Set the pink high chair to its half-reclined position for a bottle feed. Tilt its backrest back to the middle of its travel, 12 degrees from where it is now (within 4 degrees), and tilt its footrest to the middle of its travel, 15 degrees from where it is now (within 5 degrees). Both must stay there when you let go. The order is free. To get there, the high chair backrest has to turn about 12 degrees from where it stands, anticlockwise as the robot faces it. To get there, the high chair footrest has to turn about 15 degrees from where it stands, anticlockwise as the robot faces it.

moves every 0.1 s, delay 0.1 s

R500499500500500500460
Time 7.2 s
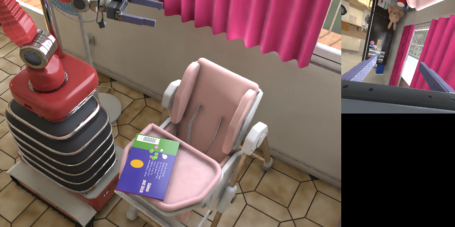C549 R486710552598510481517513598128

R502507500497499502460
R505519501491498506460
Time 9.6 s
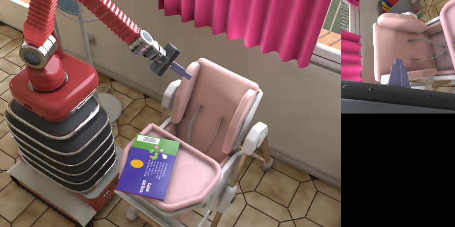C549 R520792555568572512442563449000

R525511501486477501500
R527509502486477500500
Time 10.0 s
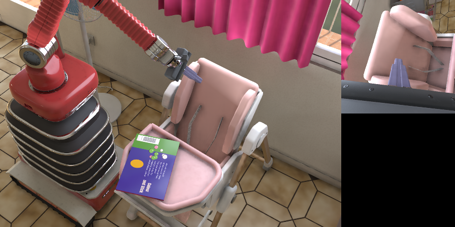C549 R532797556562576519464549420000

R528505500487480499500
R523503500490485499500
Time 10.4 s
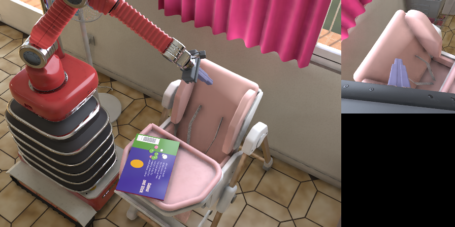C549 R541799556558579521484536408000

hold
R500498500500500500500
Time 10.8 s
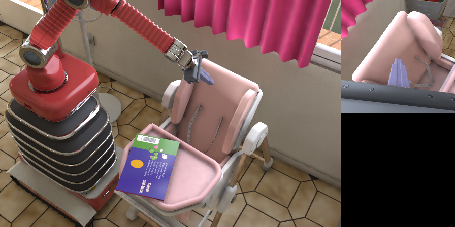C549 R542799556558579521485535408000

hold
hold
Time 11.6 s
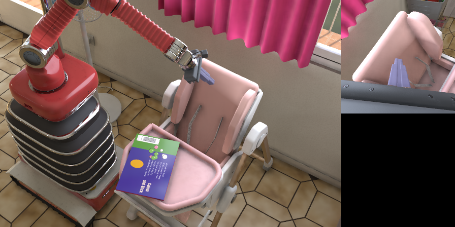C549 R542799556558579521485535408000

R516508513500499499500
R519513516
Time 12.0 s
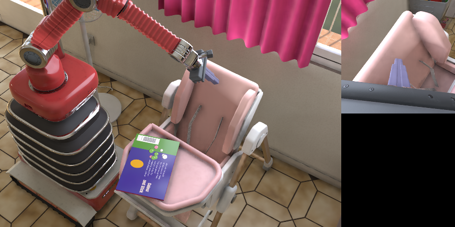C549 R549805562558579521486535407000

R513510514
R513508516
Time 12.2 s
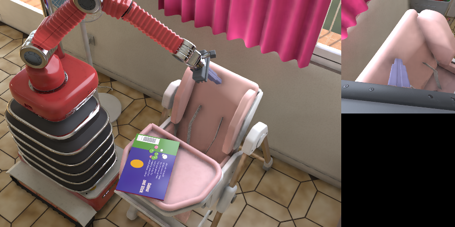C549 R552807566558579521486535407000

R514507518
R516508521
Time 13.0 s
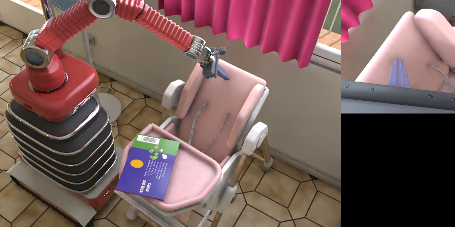C549 R563815580558579521486535407000

R502500503
R501499501
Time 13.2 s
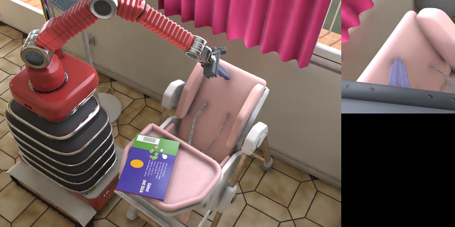C549 R564815581558579521486535407000

hold
hold
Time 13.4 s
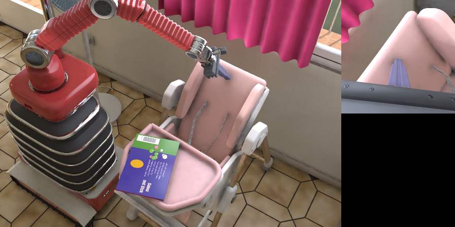C549 R564815581558579521486535407000

R492489493
R483480485
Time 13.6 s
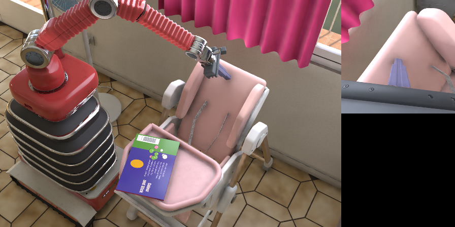C549 R563814580558579521486535407000

R472477477499499500500
R463482472
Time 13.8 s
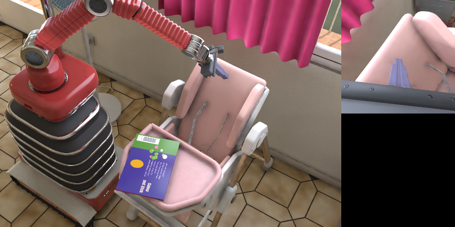C549 R557809575558579521487535407000

R457489468499498501500
R454497469498497502540
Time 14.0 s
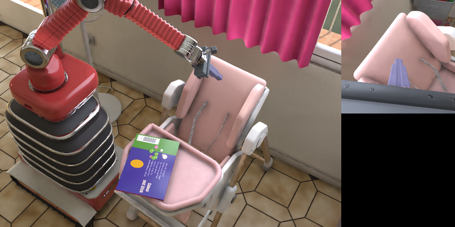C549 R548806568558579521488534407000

R453503470497497502540
R453506470497498502540
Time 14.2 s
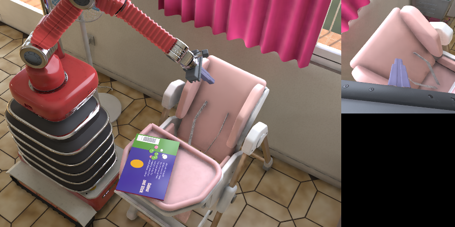C549 R538807562557580521490532406000

R452507470497499502540
R452507471497499501540
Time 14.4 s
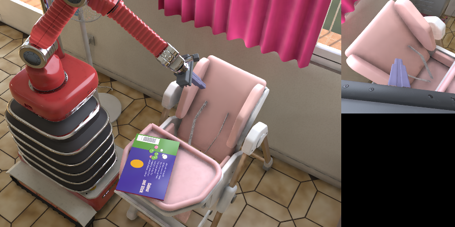C549 R528808555556580520490530405005

R453507471497500501540
R453508470497501501538
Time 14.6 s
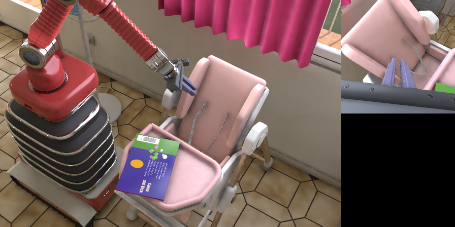C549 R518810549556581518490528405023

R453508469497501500500
R453509469496502500500
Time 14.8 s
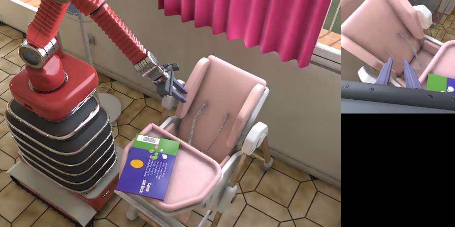C549 R508812542557581516490527404041

R454509470496503501500
R454509470497503501500
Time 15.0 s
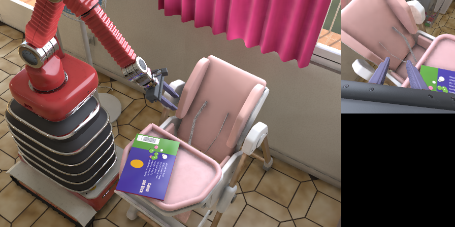C549 R498814535557581513488524404052

R454509469497503501500
R454508469497503500500
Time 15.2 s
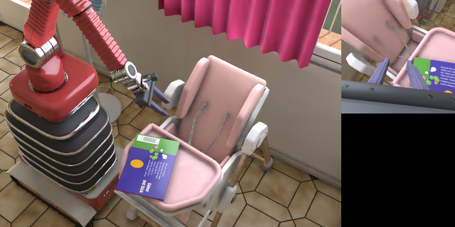C549 R488816528557581510486522404052

R454509470497503500500
R455509469498503500500
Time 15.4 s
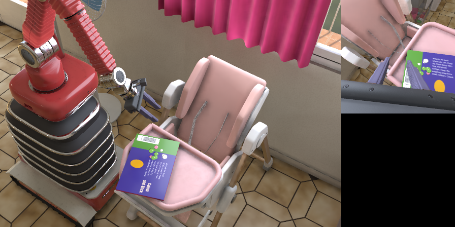C549 R479818522558581507484520403052

R455509469498504500500
R455510469498504500500
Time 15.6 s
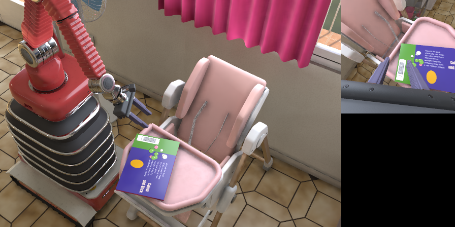C549 R469820515559581505481519404052

R455511469497505499500
R456512470497505499500
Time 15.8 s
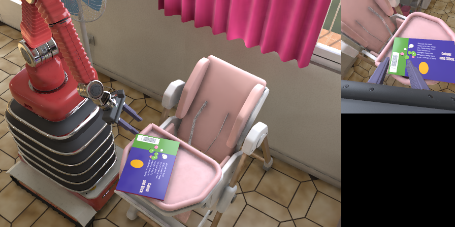C549 R459822508560580501478518404052

R456515471497505499500
R456517471497504500500
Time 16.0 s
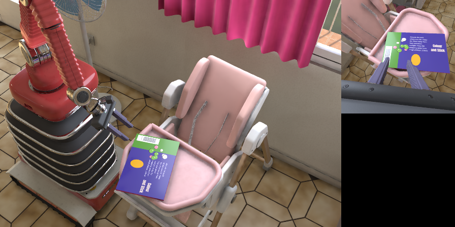C549 R450826502561580498475516404052

R457520472496504500500
R458523474497505500500
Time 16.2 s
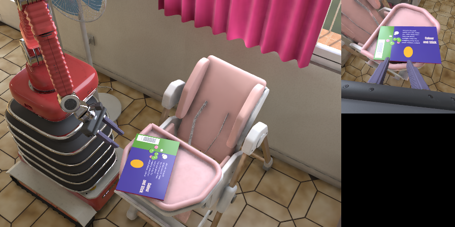C549 R440830496561579494473514405052

R460528476498505500500
R463533478499505500500
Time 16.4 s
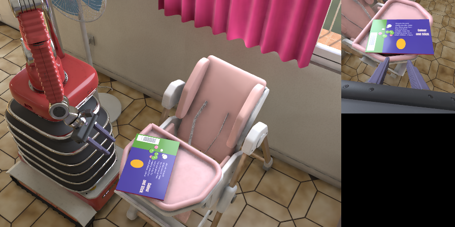C549 R432836490561579491470513406052

R469539480500506499500
R477544483502507498500
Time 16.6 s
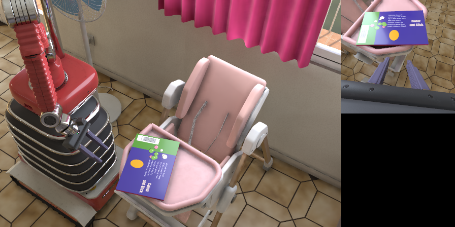C549 R425844486561578489466513407052

R487549487504507498500
R495551492506508497500
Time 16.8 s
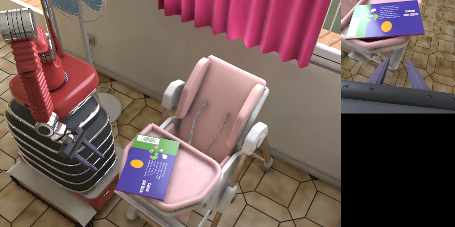C549 R421855483562577488462517409052

R501552496507508496500
R505552498508508496500
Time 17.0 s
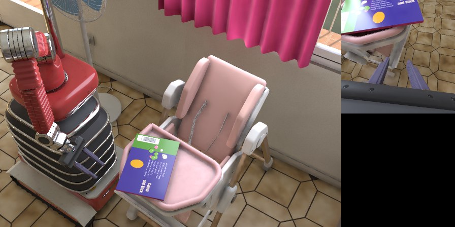C549 R422867482564576489457523413052

R507553501509508496500
R509552504509508496500
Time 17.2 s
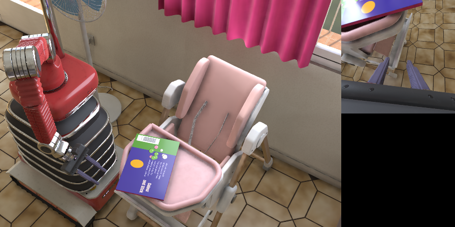C549 R423879482566574490453531417052

R509552506509507497500
R508550507510506497500
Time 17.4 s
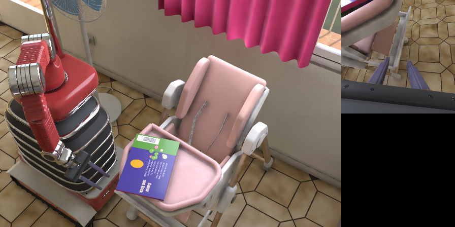C549 R425890483568573492450538422052

R506542507509505498500
R505531506506504499500
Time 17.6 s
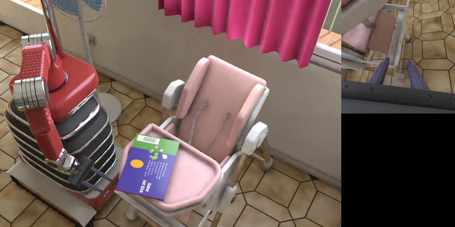C549 R427900485569572495448544427052

R502516503503502500500
R500504501
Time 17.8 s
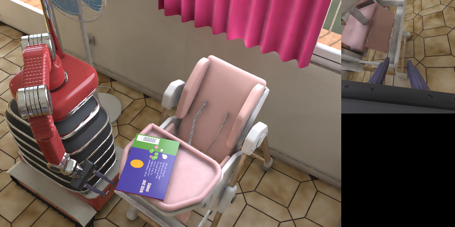C549 R427905486569572496447546429052

hold
hold
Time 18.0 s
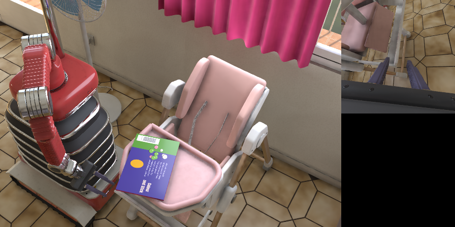C549 R427905486569572496447546429052

R514509499
R528520499501500499500
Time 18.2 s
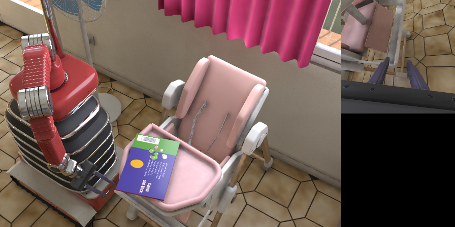C549 R429906485569573496447546429052

R535528499
R535531498500500500472
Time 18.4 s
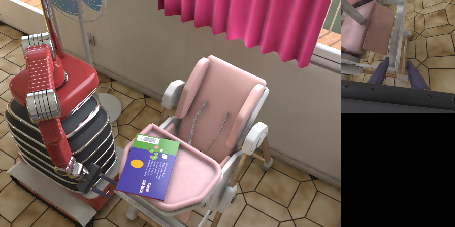C549 R437912485569572497447548430052

R529527499
R520519499
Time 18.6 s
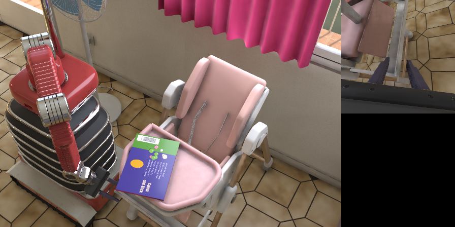C549 R444919485569572497447547429052

R510510499
hold
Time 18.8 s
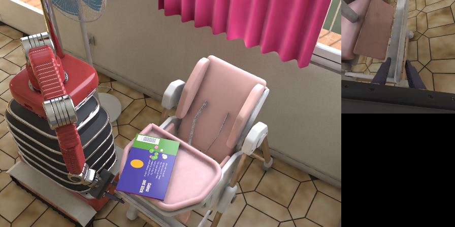C549 R446922485569572497447547429034

hold
R500498500500500500475
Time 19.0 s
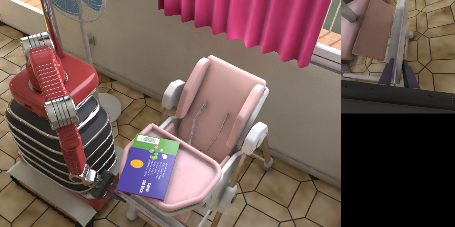C549 R447922485569572496447547429024

hold
hold
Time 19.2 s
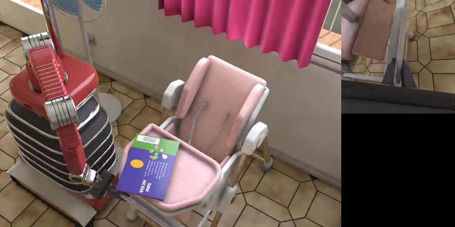C549 R446922484569572497447548430012

hold
R501499502499500500500
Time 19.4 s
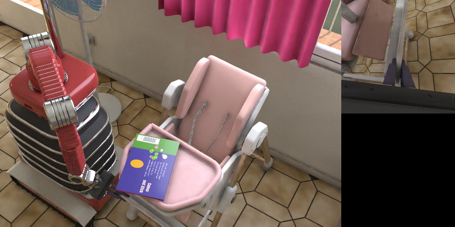C549 R446922484569572497447548430012

hold
hold
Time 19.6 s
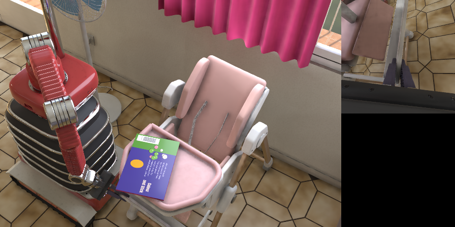C549 R446922484569572497447548430012

R500495501497500501500
R500491501495500503500
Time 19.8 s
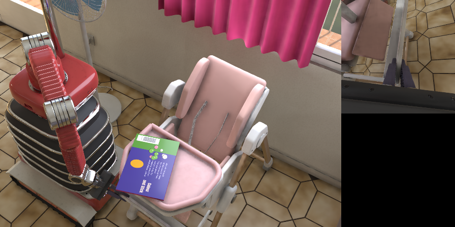C549 R446921484569572496447547430012

R499487500493500505500
R499483500491500507500
